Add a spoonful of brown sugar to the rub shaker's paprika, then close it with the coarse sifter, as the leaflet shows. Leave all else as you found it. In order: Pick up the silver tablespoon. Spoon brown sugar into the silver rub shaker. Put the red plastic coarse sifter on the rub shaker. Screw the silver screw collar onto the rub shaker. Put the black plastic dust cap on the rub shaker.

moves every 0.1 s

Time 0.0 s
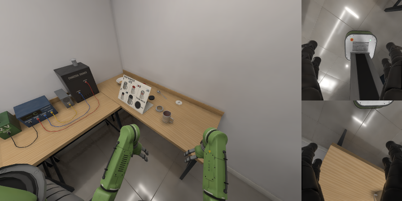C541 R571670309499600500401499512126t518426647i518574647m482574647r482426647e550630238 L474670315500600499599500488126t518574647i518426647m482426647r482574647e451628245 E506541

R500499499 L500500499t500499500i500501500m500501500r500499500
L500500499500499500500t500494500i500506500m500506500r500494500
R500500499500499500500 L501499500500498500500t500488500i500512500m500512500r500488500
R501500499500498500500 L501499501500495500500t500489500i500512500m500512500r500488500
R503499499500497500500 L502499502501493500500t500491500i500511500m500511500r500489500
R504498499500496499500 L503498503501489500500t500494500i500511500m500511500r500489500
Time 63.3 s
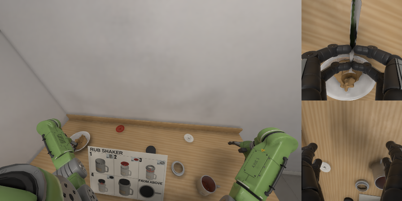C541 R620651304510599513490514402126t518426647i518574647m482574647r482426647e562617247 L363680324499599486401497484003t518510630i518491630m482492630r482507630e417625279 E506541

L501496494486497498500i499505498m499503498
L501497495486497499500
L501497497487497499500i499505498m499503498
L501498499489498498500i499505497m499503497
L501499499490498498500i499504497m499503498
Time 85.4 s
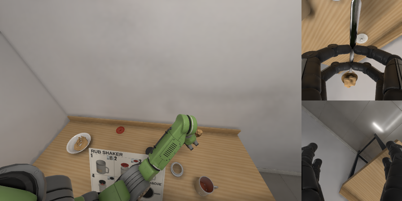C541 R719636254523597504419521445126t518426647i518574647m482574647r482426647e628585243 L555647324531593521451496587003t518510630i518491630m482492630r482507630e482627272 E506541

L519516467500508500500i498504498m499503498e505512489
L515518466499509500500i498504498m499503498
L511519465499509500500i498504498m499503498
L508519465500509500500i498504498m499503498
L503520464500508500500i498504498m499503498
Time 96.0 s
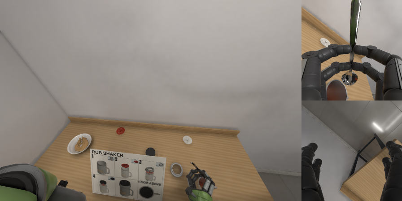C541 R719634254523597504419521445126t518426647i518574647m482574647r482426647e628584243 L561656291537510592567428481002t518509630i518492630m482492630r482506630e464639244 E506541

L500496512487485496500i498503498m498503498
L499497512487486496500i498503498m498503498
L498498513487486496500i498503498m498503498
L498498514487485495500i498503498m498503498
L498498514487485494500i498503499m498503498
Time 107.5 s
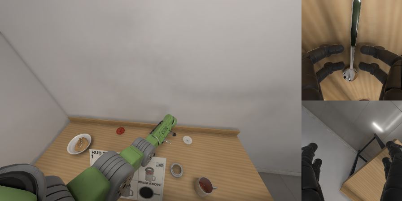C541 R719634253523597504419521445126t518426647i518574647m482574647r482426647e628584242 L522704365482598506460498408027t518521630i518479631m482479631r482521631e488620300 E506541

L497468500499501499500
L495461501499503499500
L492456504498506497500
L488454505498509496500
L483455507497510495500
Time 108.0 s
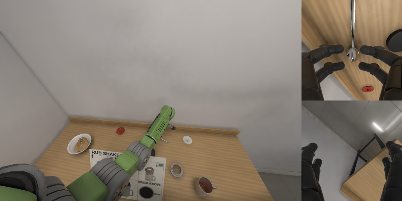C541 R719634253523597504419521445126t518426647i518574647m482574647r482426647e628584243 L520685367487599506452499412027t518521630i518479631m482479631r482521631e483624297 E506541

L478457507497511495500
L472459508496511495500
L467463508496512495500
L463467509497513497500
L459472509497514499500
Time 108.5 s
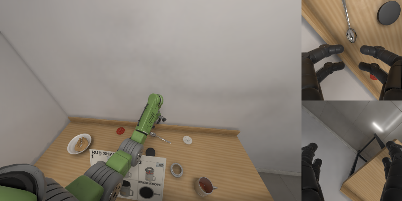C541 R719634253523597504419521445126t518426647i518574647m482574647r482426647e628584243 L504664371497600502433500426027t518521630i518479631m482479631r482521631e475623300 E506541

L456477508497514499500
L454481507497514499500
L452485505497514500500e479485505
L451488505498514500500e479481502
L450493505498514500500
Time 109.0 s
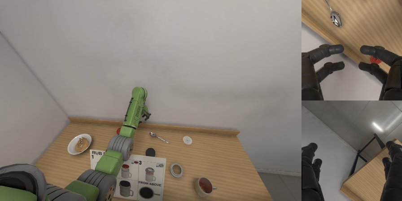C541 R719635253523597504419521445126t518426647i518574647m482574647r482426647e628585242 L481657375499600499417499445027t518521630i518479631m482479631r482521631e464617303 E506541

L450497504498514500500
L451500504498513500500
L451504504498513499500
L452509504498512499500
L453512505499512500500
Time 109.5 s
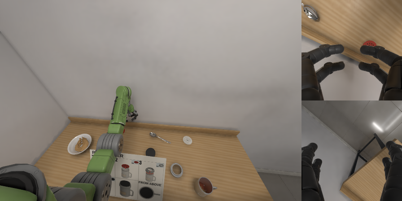C541 R719635253523597504419521445126t518426647i518574647m482574647r482426647e628585242 L457659377500600495406498465027t518521630i518479631m482479631r482521631e453614305 E506541

L456517505499512500500
L458522504499512500500
L462530501499512500500
L467535500500511500500
L473540500500509499500
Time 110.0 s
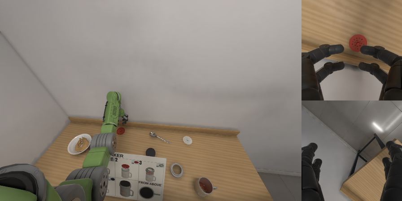C541 R719635253523597504419521445126t518426647i518574647m482574647r482426647e628585242 L439671379500600493401499484027t518521630i518479631m482479631r482521631e445617307 E506541

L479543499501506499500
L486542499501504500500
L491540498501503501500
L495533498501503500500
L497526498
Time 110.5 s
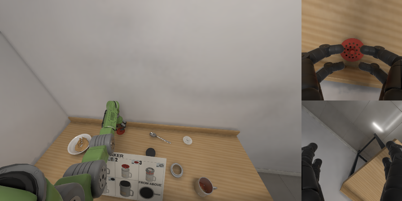C541 R719635253523597504419521445126t518426647i518574647m482574647r482426647e629585242 L432692378500600492400499493027t518521630i518479631m482479631r482521631e441621308 E506541

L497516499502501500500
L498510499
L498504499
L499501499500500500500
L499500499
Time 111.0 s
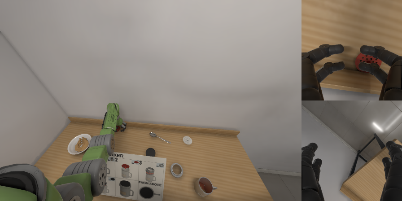C541 R719635253523597504419521445126t518426647i518574647m482574647r482426647e628585242 L431697378500600493400499494027t518521630i518479631m482479631r482521631e441621308 E506541

hold
hold
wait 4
L497500500
L493500500501501500500
L488500499
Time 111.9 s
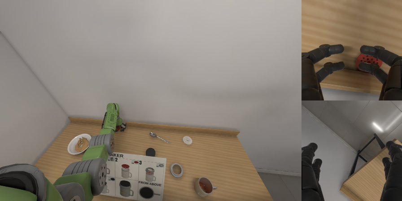C541 R719635253523597504419521445126t518426647i518574647m482574647r482426647e628585242 L431697379500600493400499494027t518521630i518479631m482479631r482521631e441621308 E506541

L483501498501501500500
L480501499501501500500
L479501499501502500500
L480501499502502500500
L481501499
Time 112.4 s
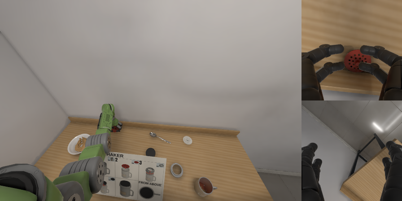C541 R719635253523597504419521445126t518426647i518574647m482574647r482426647e629585242 L421698379500600496400499497027t518521630i518479631m482479631r482521631e436620308 E506541

L485501499
L490500499
L495500499
L497500498
hold
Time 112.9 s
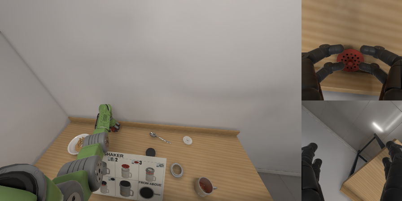C541 R719635253523597504419521445126t518426647i518574647m482574647r482426647e629585242 L417698379499600496400499497027t518521630i518479631m482479631r482521631e434620308 E506541

hold
L499499499 B501500500
B507500500
B515500500
B520500500
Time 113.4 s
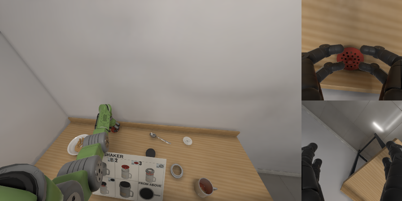C541 R719635254523597504419522446126t518426647i518574647m482574647r482426647e629585245 L417698380499600497400499497027t518521630i518479631m482479631r482521631e435620310 E506541

B516500500
hold
hold
hold
hold
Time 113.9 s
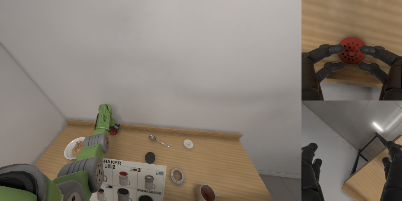C541 R719635252523597503419521445126t518426647i518574647m482574647r482426647e628584239 L417699377499600496400499497027t518521630i518479631m482479631r482521631e434620305 E506541

hold
hold
hold
hold
hold
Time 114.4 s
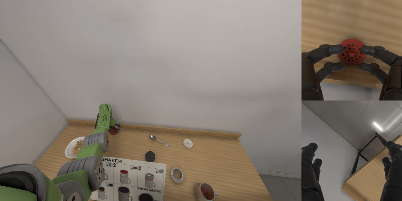C541 R719635254523597504419521445126t518426647i518574647m482574647r482426647e629585243 L417699379499600496400499497027t518521630i518479631m482479631r482521631e434619309 E506541

hold
R498498496
hold
L499503499
L499507500
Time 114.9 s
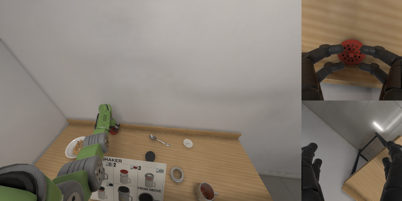C541 R719635254523597504419521446126t518426647i518574647m482574647r482426647e629585243 L417699379499600497400499497027t518521630i518479631m482479631r482521631e434620309 E506541

L500509499
L499508499501500500500
L499510498
L499510497
L499509497
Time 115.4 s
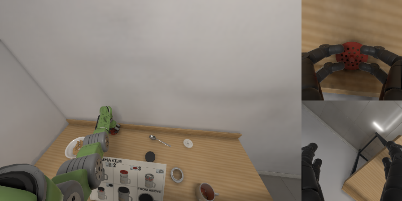C541 R719635253523597504419521445126t518426647i518574647m482574647r482426647e629585242 L417704378499600497400499498027t518521630i518479631m482479631r482521631e434620309 E506541

L499508497
L499505499
L499504499
hold
hold
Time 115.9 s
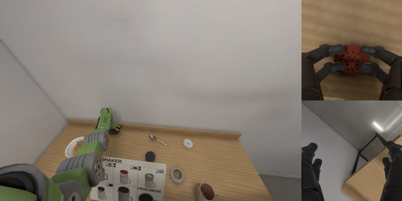C541 R719635253523597504419521445126t518426647i518574647m482574647r482426647e629585242 L417707378499600497400499498027t518521630i518479631m482479631r482521631e434619310 E506541

L499499498
hold
hold
hold
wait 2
L499500499
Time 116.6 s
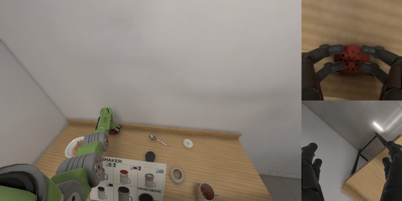C541 R719635253523597504419521445126t518426647i518574647m482574647r482426647e629585243 L417707378499600497400499498027t518521630i518479631m482479631r482521631e434619309 E506541

L499502499
hold
hold
hold
L499501498
L499502498
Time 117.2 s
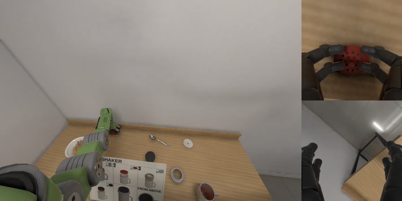C541 R719635253523597504419521445126t518426647i518574647m482574647r482426647e629585243 L417708378499600497400499498027t518521630i518479631m482479631r482521631e434619310 E506541

L499502498
L499501498
hold
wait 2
Lt500494500i500505500m500505500r500495500
hold
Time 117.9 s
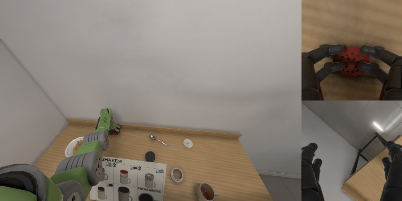C541 R719635253523597504419521445126t518426647i518574647m482574647r482426647e629585243 L417708378499600497400499498025t518520630i518479631m482480631r482521631e434619310 E506541

Li500505500m500505500r500495500
Lt500497500i500505500m500505500r500495500
Li500505500m500505500r500495500
Lt500498500i500505500m500505500r500495500
Lt500497500i500505500m500505500r500495500
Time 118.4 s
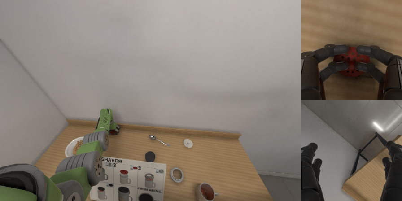C541 R719635253523597504419521445126t518426647i518574647m482574647r482426647e629585243 L417708378499600497400499498011t518514630i518487631m482487631r482513631e434619310 E506541

Lt500497500i500505500m500500499r500500499
Lt500496500i500505500m500500499r500500499
Lt500496500i500505500
Lt501496500i500504500
Lt501496500i500503500
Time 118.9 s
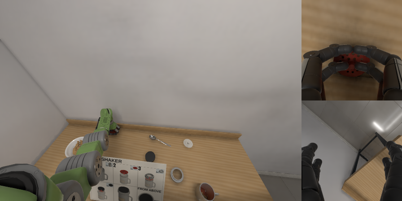C541 R719635253523597504419521445126t518426647i518574647m482574647r482426647e629585243 L417708378499600497400499498000t518509630i518494631m482487631r482514631e434619310 E506541

Lt500496500
Lt500501500
Lt500499498i500505497m500504498r500496498
Lt500498497i500507495m500507497r500493497
hold
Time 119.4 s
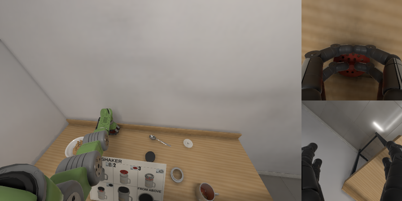C541 R719635253523597504419521445126t518426647i518574647m482574647r482426647e629585243 L417708378499600497400499498000t519508630i518495630m482488630r482513630e434619310 E506541

Lt500497498i500506496m500506497r500494497
Li500506497
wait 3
L499498498
L499496498
L499495498
L499494498
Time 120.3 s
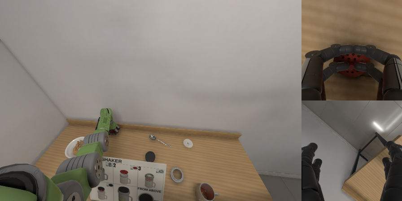C541 R719635253523597504419521445126t518426647i518574647m482574647r482426647e629585243 L417708377499600497400499498000t519508630i518496630m482488630r482512630e434620309 E506541

L499492498
L499491497
L499490498
L499491497
L498491498
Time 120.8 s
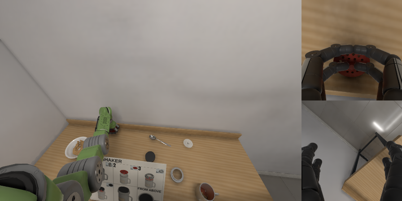C541 R719635253523597504419521445126t518426647i518574647m482574647r482426647e629585243 L417703377499600497400499498000t519508630i518496630m482488630r482512630e434622307 E506541

L499491498
L499493498
L500495498
hold
hold
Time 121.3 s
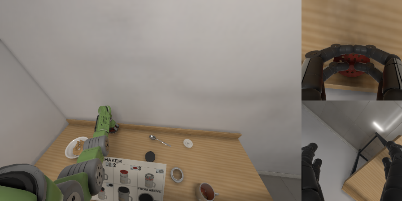C541 R719635254523597504419521445126t518426647i518574647m482574647r482426647e629585243 L417700377499600497400499498000t519508630i518496630m482488630r482512630e435623306 E506541

hold
hold
L499497498
L499493498
L499488498
L499484498
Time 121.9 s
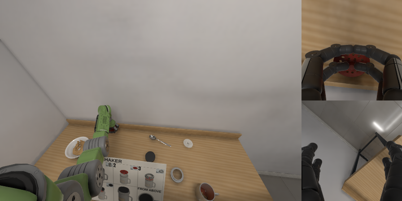C541 R719635253523597504419521445126t518426647i518574647m482574647r482426647e629585243 L417698376499600497400499497000t519508630i518496630m482488630r482512630e435623305 E506541

L499478498
L500474497
L501468497500501499500
L503464496500502499500
L506460495500503500500
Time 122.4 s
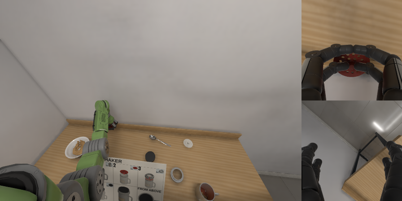C541 R719635253523597504419521445126t518426647i518574647m482574647r482426647e629585243 L417685375500600498400500498000t519508630i518496630m482488630r482512630e435623302 E506541

L510458495500504500500
L514458495500504500500
L518459495500504499500
L523462494500504500500
L527464494500504500500
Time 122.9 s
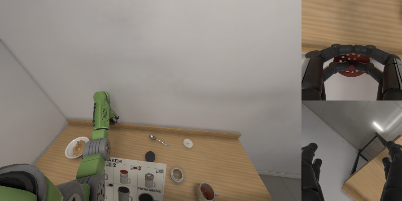C541 R719635254523597504419521445126t518426647i518574647m482574647r482426647e629585243 L426662373499600500400499505000t519508630i518496630m482488630r482512630e439618300 E506541

L532468494499506499500
L536471495499507499500e516478497
L538476495500508499500e517476495
L539480494500508500500
L540485494500508500500e518481494
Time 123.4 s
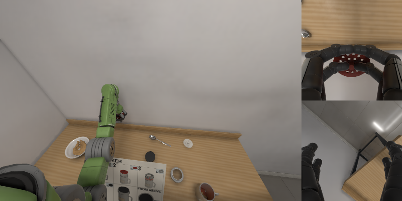C541 R719635254523597504419521445126t518426647i518574647m482574647r482426647e628585243 L444649370499600501402499517000t519508630i518496630m482488630r482512630e447609297 E506541

L542488494500508499500
L543491494500508499500e518487496
L543493494500508499500
L542496494500508500500
L542497493500508500500
